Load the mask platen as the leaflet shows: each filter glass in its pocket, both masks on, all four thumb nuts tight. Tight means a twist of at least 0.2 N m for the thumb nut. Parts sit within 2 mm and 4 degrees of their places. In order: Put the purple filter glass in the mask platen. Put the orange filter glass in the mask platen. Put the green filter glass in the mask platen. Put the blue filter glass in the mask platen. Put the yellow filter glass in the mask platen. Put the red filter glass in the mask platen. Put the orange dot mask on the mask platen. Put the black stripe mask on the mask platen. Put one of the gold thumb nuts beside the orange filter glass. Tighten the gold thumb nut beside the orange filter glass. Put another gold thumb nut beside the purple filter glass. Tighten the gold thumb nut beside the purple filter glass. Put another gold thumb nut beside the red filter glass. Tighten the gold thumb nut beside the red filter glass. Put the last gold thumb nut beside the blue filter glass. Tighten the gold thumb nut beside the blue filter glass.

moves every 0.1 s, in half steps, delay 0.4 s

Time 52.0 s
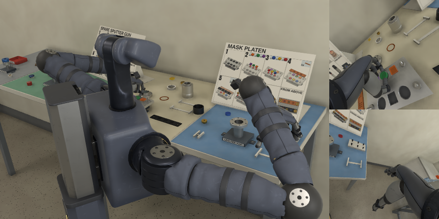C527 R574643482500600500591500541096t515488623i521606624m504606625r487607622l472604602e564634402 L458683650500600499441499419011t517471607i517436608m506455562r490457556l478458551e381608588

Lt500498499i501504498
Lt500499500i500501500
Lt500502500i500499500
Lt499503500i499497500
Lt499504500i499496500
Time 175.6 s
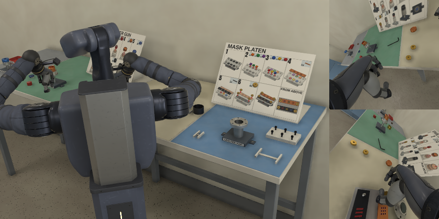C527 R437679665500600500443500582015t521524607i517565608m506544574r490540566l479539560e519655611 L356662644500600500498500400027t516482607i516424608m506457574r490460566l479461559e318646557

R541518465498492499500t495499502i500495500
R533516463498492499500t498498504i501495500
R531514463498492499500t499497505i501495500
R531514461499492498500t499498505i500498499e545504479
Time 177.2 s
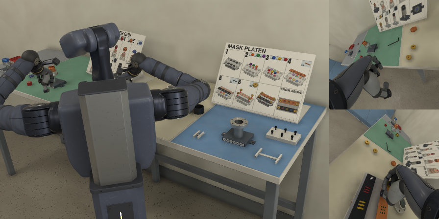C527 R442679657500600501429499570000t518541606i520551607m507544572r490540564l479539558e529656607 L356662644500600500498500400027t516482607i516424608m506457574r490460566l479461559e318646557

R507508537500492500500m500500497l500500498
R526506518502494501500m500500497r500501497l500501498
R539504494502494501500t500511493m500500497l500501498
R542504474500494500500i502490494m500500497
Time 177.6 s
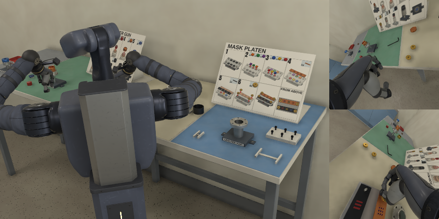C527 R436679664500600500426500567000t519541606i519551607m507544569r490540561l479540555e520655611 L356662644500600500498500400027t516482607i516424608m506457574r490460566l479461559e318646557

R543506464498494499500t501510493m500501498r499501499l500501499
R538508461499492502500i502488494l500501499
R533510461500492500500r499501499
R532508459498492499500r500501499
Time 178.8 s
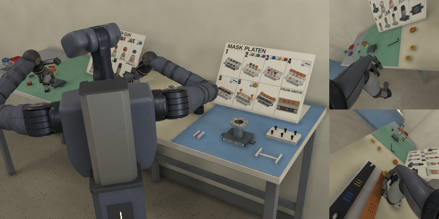C527 R453679655499600501418499557000t516542606i519551608m507545563r490543556l478542551e538656603 L357662644500600500498500400027t516482607i516424608m506457574r490460566l479461559e318647557

R465504528500494500500t503514492i502490492m500500501 L503500505
R467500528500496500500i502490493r500500499 L504498501
R466500534500496500500t501514492m500500499l500501499
R479504540500494500500m500500499
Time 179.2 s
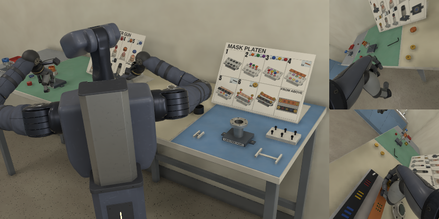C527 R443679656500600500414500552000t516541606i519550608m507545563r490543556l478542551e530656607 L356662644500600500498500400027t516482607i516424608m506457574r490460566l479461559e318647557

R498506537500492500500
R521506522500494500500
R539502502502494501500t501512493i502490494
R547502486500494500500t501510494i502491495l500500501
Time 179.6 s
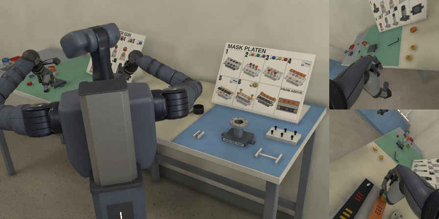C527 R435679662500600500413500548000t518541607i519550608m507545564r490542556l479541551e520655611 L356662644500600500498500400027t516482607i516424608m506457574r490460566l479461559e318647557

R546504475499494502500t502506496i502493496m500500501r500500501l500499501
R545506473499494502500m500499502r500500502l501499502
R543504472500492500500i501493496m500499503r500499502l501499502
R539502469498492499500t504511492i500487492m500500501r500500501l501500501
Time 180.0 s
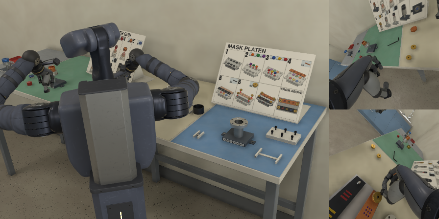C527 R437679667501600501410500544000t517543607i519552608m507545563r490543556l478542551e520654611 L356662645500600500498500400027t516482607i516424608m506457574r490460566l479461559e318647557

R538500461498492499500t502508494i500488493m500501499r500500499l500500499
R525498461500492500500t503507495i502490494
R504500462502492501500i501491495
R481504472501492498500t503510494i502490494
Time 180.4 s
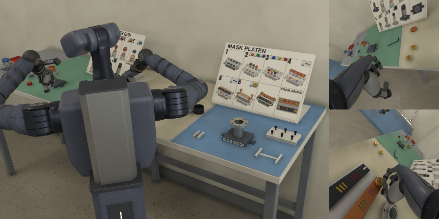C527 R447680665500600501409500540000t517545606i521553608m507544565r490542558l479541553e528656608 L356663645500600500498500400027t516482607i516424608m506457574r490460566l479461559e318647557

R459506489499490498500t503511494i502490493
R451504505499492498500t503509495i500492495e462494519 L496502501
R450504517500494500500t503507497i500497497m500499501r500500501l500500501e457490521
R458506524m500499502
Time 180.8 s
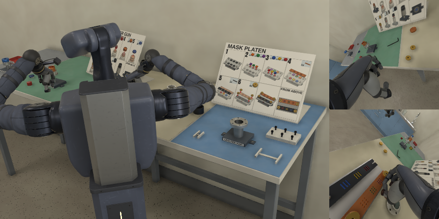C527 R454679657499600501407499537000t516543606i519551608m507545564r490542557l478541552e535657604 L357662644500600500498500400027t516482607i516424608m506457574r490460566l479461559e318647557

Rt504510496i501494495r500500502l501500501
R497500510500500500500t502512494i502492494m499500500r499500500
R502498507t500511494i500493494m500501499 L504500501
Rt499509495i499494495r500500499
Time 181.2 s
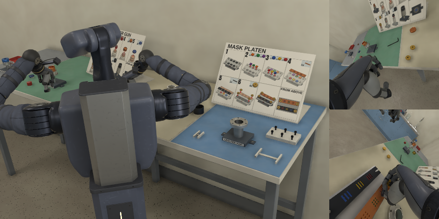C527 R445679656499600501405499530000t515541606i519549608m507545564r490542557l478541552e529656607 L357661644500600500498500400027t516482607i516424608m506457574r490460566l479461559e318646557

R491500510t500511495i501492494
R475500514500498500500t500512493i500491493l500500499
R459500520500496500500t500513493i500490493m500500499r500501499
R453500527i501489492l500501499
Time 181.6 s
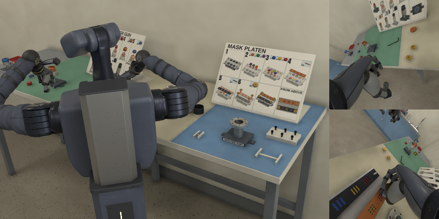C527 R443680657500600500404500530000t519542606i520550608m506544565r490542558l479541553e527656608 L357662644500600500498500400027t516482607i516424608m506457574r490460566l479461559e318646557

R466502532t500514493m500500499r500501499l500501499
R491508535t500512493i502489492m500500499
R515506529t500511494i502490493
R534500511t500510494i502490493
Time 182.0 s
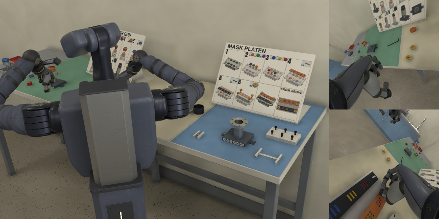C527 R438680658500600500404500528000t520542606i520551608m507545565r490542558l478541552e522656610 L357662644500600500498500400027t516482607i516424608m506457574r490460566l479461559e318646557

R547500496t500509495i501491494m500500501l500499501
R553504488t501505496i502492495m500500502r500499501
R554508484m500499502r500499502l501499502
R555512482t503506496i499490495m500499502
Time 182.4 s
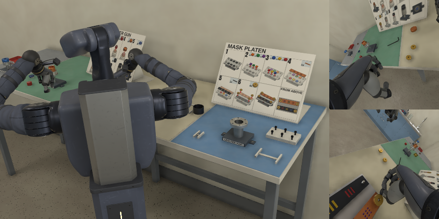C527 R434680665500600500404500528000t519543607i519552609m507545563r490543557l478542551e516654612 L356662645500600500498500400027t516482607i516424608m506457574r490460566l479461559e318646557

R553514479t504509494i500485492m499500500r499500500l501500500 L502498501
R561512473m500501498r499501498l500501499
R552510462i504480488l500501498
R516500455t503507495i503484490 L505494495
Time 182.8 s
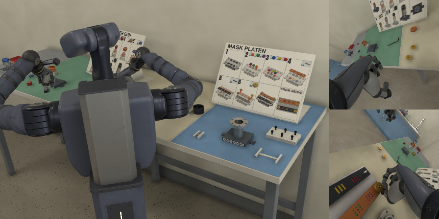C527 R443678664499600501404499528000t516545605i522554608m507545565r490542558l478541553e523655610 L356662644500600500498500400027t516482607i516424608m506457574r490460566l479461559e318646557

R481500464t503508495i503487491 L495500496
R456500486i502488492e483494510 L492504500
R446504500i502491493 L496504501
R440506498500498500500t503510496i501495495m500500501l500500501 L496502501
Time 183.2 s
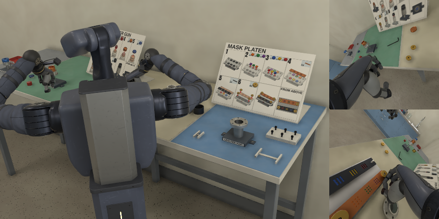C527 R453680662500600500404500529000t516546605i518555610m506545564r490543557l478541552e533657606 L357662645500600500498500400027t516482607i516424608m506457574r490460566l479461559e318646557

R448510500t503509497i501498496r500499501
R472506503t502498501i500505499m500499505r500500503
R500494508t501487500i497515500m499500506r500499505l501498505
R518490519t499481501i496519499m499500506r500498507l501498507 L509496498
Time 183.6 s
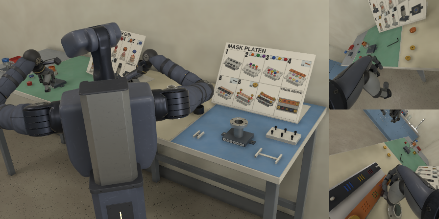C527 R449678656499600500404499528000t516540605i520547608m507545563r490543557l478542551e532656606 L358661644500600500498500400027t516482607i516424608m506457574r490460566l479461559e318646557

R515494527t499481502m500500506r500498506
R507500521t498486502m500499504l500499503
R500500508t500494500 L499502502
Rt500500499i500501500
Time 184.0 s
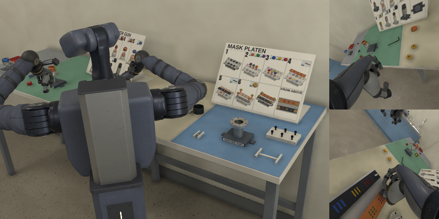C527 R442680657500600500404500528000t518539606i520557608m507544568r490542560l478541553e527656608 L356662644500600500499500400027t516482607i516424608m506457574r490460566l479461559e318646557

hold
hold
hold
Rt501505500i501495500
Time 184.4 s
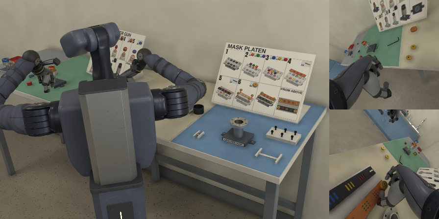C527 R444679661500600500404500528023t516519607i517571607m506544574r490540565l478539559e526655609 L356662645500600500498500400027t516482607i516424608m506457574r490460566l479461559e318646557

R502502501
Ri500495500
Rt500502500i500495500
Ri500495500
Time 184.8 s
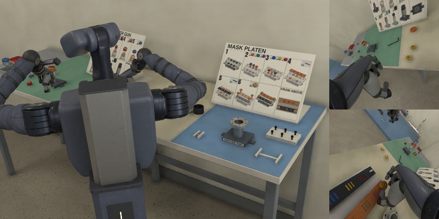C527 R444679661500600500404500528021t517522606i517572607m506544574r490540566l478539560e526655609 L357662645500600500498500400027t516482607i516424608m506457574r490460566l479461559e318646557

Rt500502500i501495500
Rt500503500i500501500
Rt500501499i500498499
Rt501508496i502490495m500500498r500500498l501501498
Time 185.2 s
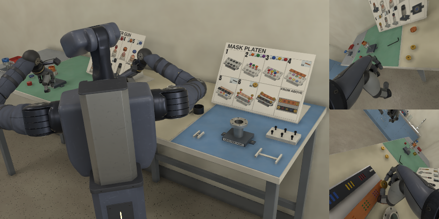C527 R444679661500600500404500528013t517527607i517566608m506543574r490540566l478539560e526656609 L357662645500600500498500400027t516482607i516424608m506457574r490460566l479461559e318646557

Rt501515493i503483491m500500497r500500497
Rt502518492i504482490m500500497l501501497
Rm500500497r500500497
R500500500500508500500t502519491i504481489m500500497r500500497l501500498
R500500500500522500500m500500497l500500498
R502500501500532500500m500500497r500501497l500500498
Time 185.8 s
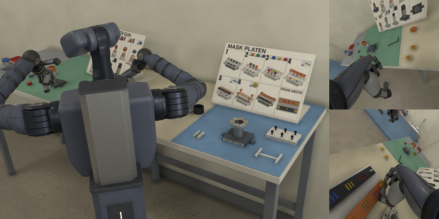C527 R444679661500600500404500528010t517529606i518563608m506543572r490540564l479539558e526656609 L357662645500600500498500400027t516482607i516424608m506457574r490460566l479461559e318646557

R502500501500536500500
R502500501500538500500m500500497r500501497l500501498
R502500501500538500500
R502502501500532500500
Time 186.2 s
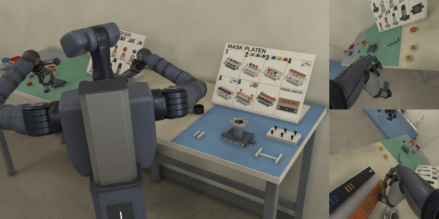C527 R444679661500600500406500535009t516529606i518564608m506544568r490540561l479540555e527656608 L357662644500600500498500400027t516482607i516424608m506457574r490460566l479461559e318646557

R500502500500522500500t507518490m500501498r500501499l500501498
R500502500500516500500
R500502500500514500500
R500502500500512500500t509518490r500501499
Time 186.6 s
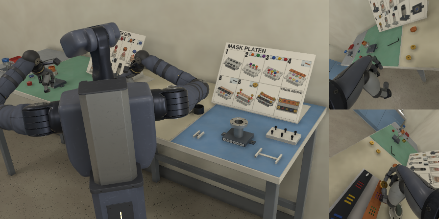C527 R444679661500600500419500559009t513530607i519563608m506544565r490541558l478541553e529656608 L357662645500600500498500400027t516482607i516424608m506457574r490460566l479461559e318646557

R500502500500512500500
R500502500500514500500
R500502500500514500500
R500502500500514500500
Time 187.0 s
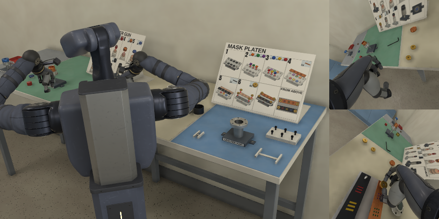C527 R444679661500600500428500570009t513530607i519563608m506545563r490542557l478542551e529656608 L357662644500600500498500400027t516482607i516424608m506457574r490460566l479461559e318646557

R500502500500514500500e499494502
R500502500500514500500
R500502500500514500500
R500502500500514500500t510519490
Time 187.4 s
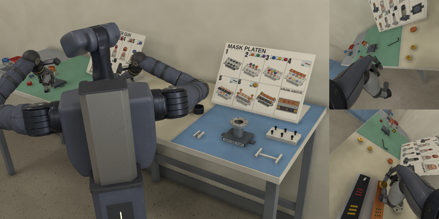C527 R445679661500600500435500576009t513530607i519563608m506545563r490543556l478542551e529656608 L357662644500600500498500400027t516482607i516424608m506457574r490460566l479461559e318646557

R500502500500514500500
R500502500500514500500
R500502500500514500500
R500502500500514500500
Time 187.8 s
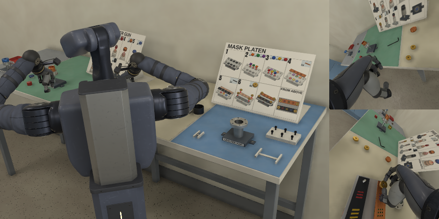C527 R445679661500600500442500582009t513530607i519563608m506545563r490543556l478542551e528655608 L357662644500600500498500400027t516482607i516424608m506457574r490460566l479461559e318646557

R500502500500514500500
R502502501500518500500
R502502501500528500500
R502502501500530500500t511519489i502481489
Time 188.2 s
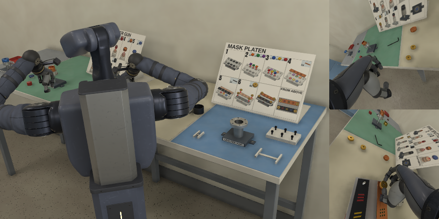C527 R445679660500600500450500586009t513530607i519563608m506545563r490543556l478542551e527656608 L357662644500600500498500400027t516482607i516424608m506457574r490460566l479461559e318646557

R502502501500518500500
R500500500500490500500
hold
hold
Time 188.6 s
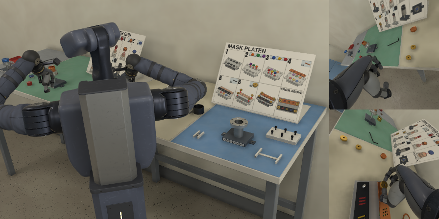C527 R444679660500600500459500591009t513530607i519564608m506545563r490543556l478542551e526656609 L356662644500600500498500400027t516482607i516424608m506457574r490460566l479461559e318646557

hold
Rt510519490
Rt506510496i500489495
Rt499500500i500499500
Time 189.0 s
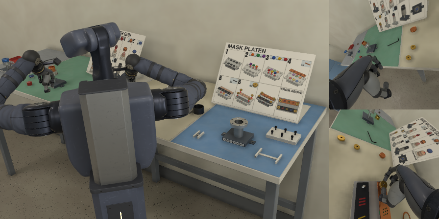C527 R445679660500600500462500592009t515529607i520563608m506545563r490543556l478542551e526656609 L357662645500600500498500400027t516482607i516424608m506457574r490460566l479461559e318646557

Rt499498500i500501500
Rt499497500i500503500
Rt500496500i500504500
Rt500493500i499508500m500499503r500499502l500499501
Rt501496499i498506499m500499506r500497503l501497503
Rt501498500m500500506r500498506l500499504
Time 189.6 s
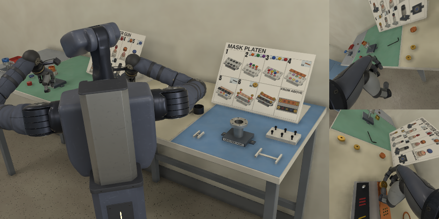C527 R445679660500600500462500593010t515529607i520564609m506545563r490543556l478542551e526656609 L357662645500600500498500400027t516482607i516424608m506457574r490460566l479461559e318646557

Rt501500500i498500499m500500506r500499504l501499503
Rm500500505r500500503l500501504
R498494501t501500500m500500504r500500502l501499504
R493482502498500499500r500500502l501499504
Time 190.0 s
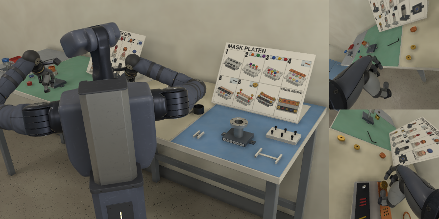C527 R444679660500600500462500593020t515522607i519571608m506544566r490541558l478540552e526656609 L357662645500600500498500400027t516482607i516424608m506457574r490460566l479461559e318646557

R474476505498494499500r500500502
R444478509500484500500m500500501r500500502l500500501
R422486514500476500500t500498500i499502500r500500502
R412494518500470500500
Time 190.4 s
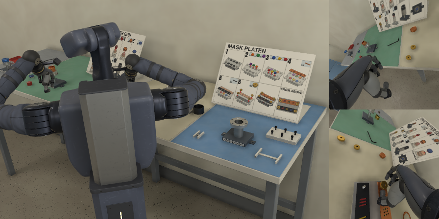C527 R444678660500600500462500593020t516522607i517572607m506544573r490540562l478540557e525656609 L357662645500600500498500400027t516482607i516424608m506457574r490460566l479461559e318646557

R410500517500466500500
R414500518502466501500i500501500
R414502518502466501500
R415506516501466502500
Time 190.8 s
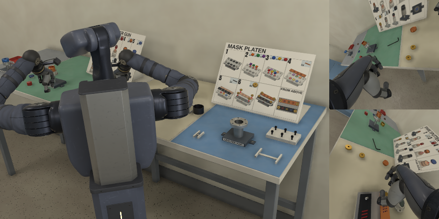C527 R433674662500600499453501588021t517522607i517572607m506544574r490540565l479539559e516653612 L357662645500600500498500400027t516482607i516424608m506457574r490460566l479461559e318646557

R419510515501470502500
R430516514502476501500
R452518510502482501500
R476518504501490502500
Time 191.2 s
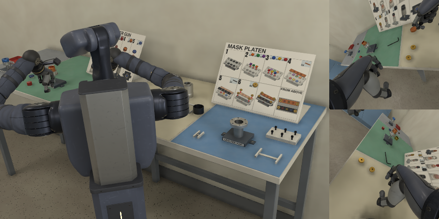C527 R414674666501600499432501573023t517520607i516574607m506544574r490540566l479539559e498650614 L357662645500600500498500400027t516482607i516424608m506457574r490460566l479461559e318646557

R491514502501496502500
R498510501500498500500
hold
R498502499
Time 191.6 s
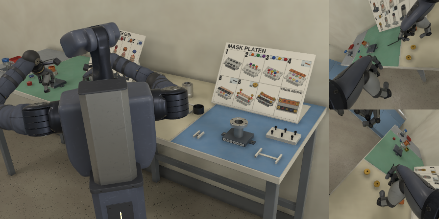C527 R399677669501600499419501558023t517520607i516574607m506544574r490540566l479539559e483648613 L356662645500600500498500400027t516482607i516424608m506457574r490460566l479461559e318646557

hold
hold
hold
R495518505e497502497
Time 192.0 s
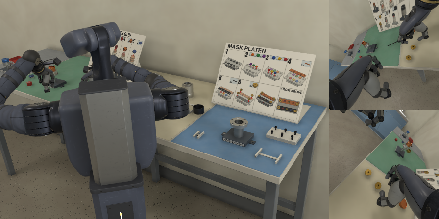C527 R397680669501600499417501556023t517520607i516574607m506544574r490540566l479539559e482648613 L357662645500600500498500400027t516482607i516424608m506457574r490460566l479461559e318646557

R489536509e490498497
R491546510502498501500e494502498
R495546505e500506500
R498538501e500506500
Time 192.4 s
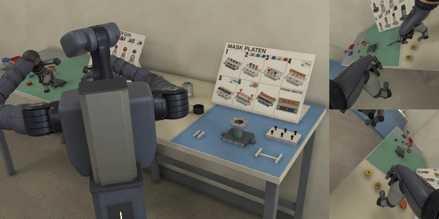C527 R397680669500600499418501557023t517520607i516574607m506544574r490540566l479539559e481649613 L357662645500600500498500400027t516482607i516424608m506457574r490460566l479461559e318646557

R500526500e502504501
Re504500501
R501504498
hold
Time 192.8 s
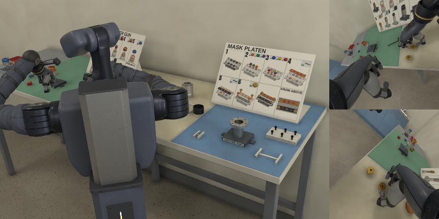C527 R395690671500600500417500556024t517520607i516574607m506544574r490540566l479539559e480649612 L357662645500600500498500400027t516482607i516424608m506457574r490460566l479461559e318646557

Rt500505500i500496500
Ri500495500
hold
Rt501502500i501495500
Rt500502500i500495500
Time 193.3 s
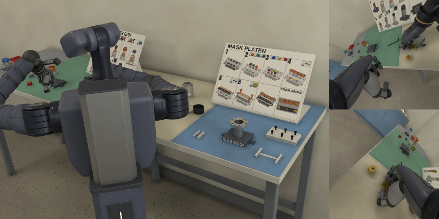C527 R395693671500600500417500556024t517520607i516574607m506544574r490540566l479539559e481649612 L357662645500600500498500400027t516482607i516424608m506457574r490460566l479461559e318646557

Ri500495500
Rt500503499i500495500
Rt501503500i501495500
Rt500499500i500499500
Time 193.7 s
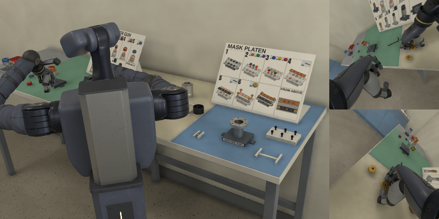C527 R395693671500600500417500556016t517525607i517568608m506544574r490540566l479539559e481649612 L357662645500600500498500400027t516482607i516424608m506457574r490460566l479461559e318646557

Rt500501499i500498498m500500499r500500499l500500499
Rt500504498i501496497m500500497r500500497l501500497
Rt500506497i501495497
Rt500505498m500500497r500500497l501501497
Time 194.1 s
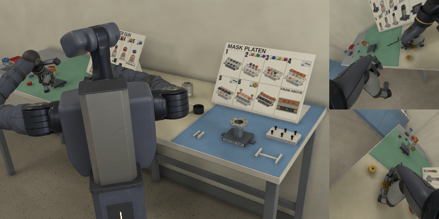C527 R395693671500600500417500556011t517527607i518563608m506544574r490540566l479539559e481649612 L357662645500600500498500400027t516482607i516424608m506457574r490460566l479461559e318646557

R500498500t501505498i501493498m500500497r500500497l501500497
R500488500m500500497r500500497l500500498
R502476499m500500497r500500497l500500498
R514462494500496500500
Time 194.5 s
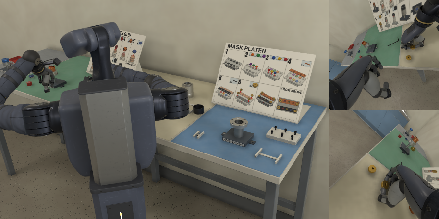C527 R395693671500600500417500556010t517528606i518563607m506544572r490540563l479539557e481649612 L357662645500600500498500400027t516482607i516424608m506457574r490460566l479461559e318646557

R527454485500492500500t499504498m500500497r500501497l500501498
R549454472500488500500
R567460460498484499500m500500497l500501498
R581466454498480501500m500501498r499501499l500501499
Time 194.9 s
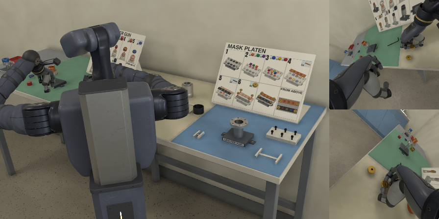C527 R395690671500600500417500556009t518529606i518563608m506544568r491540560l479539554e481648613 L357662645500600500498500400027t516482607i516424608m506457574r490460566l479461559e318646557

R586472449498478501500
R589476448498478499500e598502491
R587478447498480499500m500501499r500502499l500501499
R577484453498484499500
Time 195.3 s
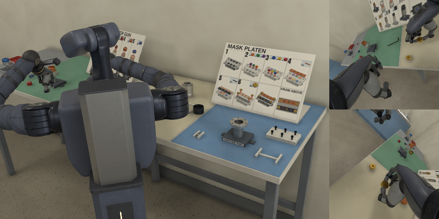C527 R405681665500600500413500548009t517529606i518563608m506544565r491541557l479540552e494647615 L356662645500600500498500400027t516482607i516424608m506457574r490460566l479461559e318646557

R564492462498488499500
R542502476498492499500
R522510487
hold
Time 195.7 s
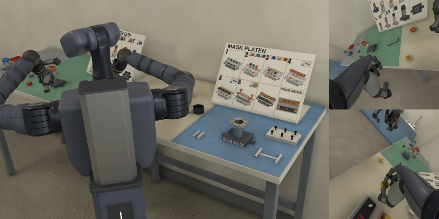C527 R424675654499600501406499534010t517529606i518563608m506545563r490542556l478541551e516648613 L357662645500600500498500400027t516482607i516424608m506457574r490460566l479461559e318646557

R502504499
hold
hold
hold
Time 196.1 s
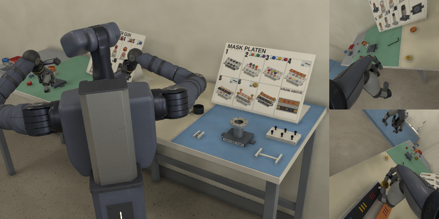C527 R435675648499600500404499528010t517529606i518563608m506546563r490543556l478542551e526650610 L357662645500600500498500400027t516482607i516424608m506457574r490460566l479461559e318646557

R500500500
R500504500
R500506500501498498500
hold
R500502500500500500500
